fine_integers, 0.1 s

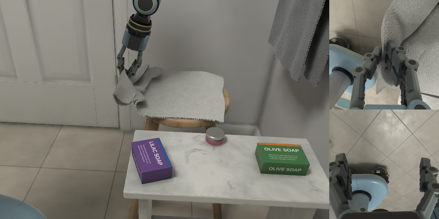R 628 -241 641, 0 0 -100, 0 -100 0, 104. L -49 602 509, -20 -20 -96, 68 67 -28, 6. Camera 645 97 955, -60 58 -56, 68 73 4
62763,-24111,64093,31410,4,-16,10400,-4911,60201,50920,-11574,-27759,4028,550

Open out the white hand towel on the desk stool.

62771,-24112,64095,31404,2,-14,10400,-5918,59264,47142,-11740,-28163,2813,426
